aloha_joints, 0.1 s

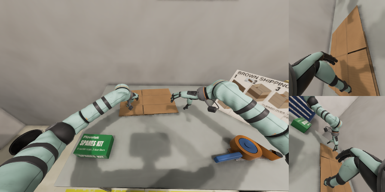R joints 45 61 -24 106 110 -68 -3, 523 -185 185, 14 24 -96, 48 83 27, 63, tips 13 2 104, 18 77 105, 3 77 105. L joints 63 30 -45 81 57 -79 28, 638 85 87, 22 26 -94, -75 66 0, 74, tips 13 4 105, 18 -83 106, 4 -83 105. Torso joints 231. Base. Head 0 33. Camera 157 1 564, 75 0 -66, 0 -100 0
[1.107, 0.522, -0.782, 1.409, 1.002, -1.372, 0.483, 0.92, 0.013, 0.004, 0.105, 0.018, -0.083, 0.106, 0.004, -0.083, 0.105, 0.789, 1.064, -0.416, 1.845, 1.921, -1.193, -0.057, 0.78, 0.013, 0.002, 0.104, 0.018, 0.077, 0.105, 0.003, 0.077, 0.105, 0.231, 0.000, 0.000, 0.000, 0.001, 0.574]

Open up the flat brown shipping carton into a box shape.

[1.105, 0.522, -0.783, 1.410, 1.000, -1.371, 0.483, 0.93, 0.013, 0.004, 0.105, 0.018, -0.083, 0.106, 0.003, -0.083, 0.105, 0.788, 1.065, -0.416, 1.846, 1.920, -1.192, -0.057, 0.78, 0.013, 0.002, 0.104, 0.018, 0.076, 0.105, 0.003, 0.076, 0.105, 0.231, 0.000, 0.000, 0.000, 0.002, 0.574]
